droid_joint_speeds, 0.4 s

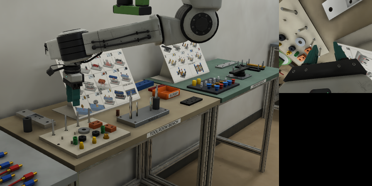R joints -47 79 98 77 -81 -80 76, 864 47 107, 0 0 -100, 95 -31 0, 52. Torso joints 529. Base. Camera -218 921 570, 61 -73 -30, -77 -64 2

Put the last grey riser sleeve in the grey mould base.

[0.00, 0.00, 0.00, 0.00, 0.00, 0.00, 0.00, 0.45, 0.000, 0.022, 0.048, -0.044]
